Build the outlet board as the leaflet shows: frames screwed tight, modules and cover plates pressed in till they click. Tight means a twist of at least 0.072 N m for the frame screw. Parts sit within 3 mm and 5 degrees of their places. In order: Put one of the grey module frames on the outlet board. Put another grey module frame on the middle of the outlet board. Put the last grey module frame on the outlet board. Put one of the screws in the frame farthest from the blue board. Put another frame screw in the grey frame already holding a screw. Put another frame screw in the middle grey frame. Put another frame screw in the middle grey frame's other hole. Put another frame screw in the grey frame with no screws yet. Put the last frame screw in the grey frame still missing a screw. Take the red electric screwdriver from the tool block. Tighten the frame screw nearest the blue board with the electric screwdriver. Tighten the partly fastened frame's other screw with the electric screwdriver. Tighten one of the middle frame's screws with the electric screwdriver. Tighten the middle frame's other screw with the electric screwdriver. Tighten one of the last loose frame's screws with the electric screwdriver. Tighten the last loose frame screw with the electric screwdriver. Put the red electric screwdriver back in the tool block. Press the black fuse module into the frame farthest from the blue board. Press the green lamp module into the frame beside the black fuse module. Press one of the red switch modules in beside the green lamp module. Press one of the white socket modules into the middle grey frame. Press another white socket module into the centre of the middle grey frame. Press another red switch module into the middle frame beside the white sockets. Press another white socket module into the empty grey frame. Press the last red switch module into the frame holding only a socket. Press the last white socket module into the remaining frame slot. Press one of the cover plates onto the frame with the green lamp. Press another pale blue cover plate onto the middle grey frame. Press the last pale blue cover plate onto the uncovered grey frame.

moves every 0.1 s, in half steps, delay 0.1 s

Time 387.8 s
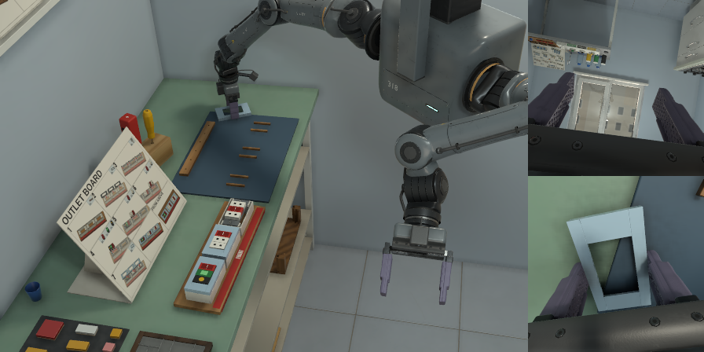C538 R447843788500600501521501402069e493724743 L546743471477550417596500473094e616665506

R500462502
R498466502
R498476500
R500486498
hold
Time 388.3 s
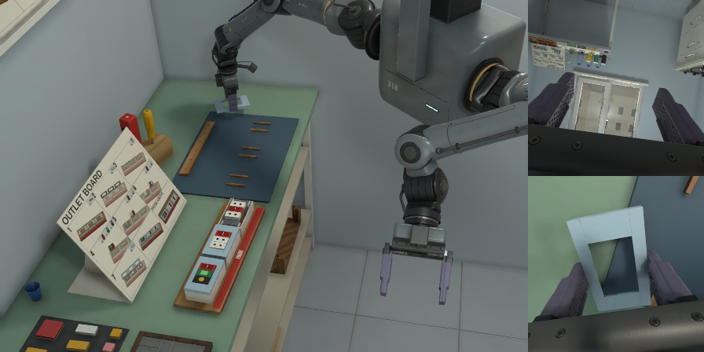C538 R447835788500600501521501402069e496718747 L546743471477550417596500473094e616665506

hold
hold
R499476492
R498454478500498500500
R501452450500490500500
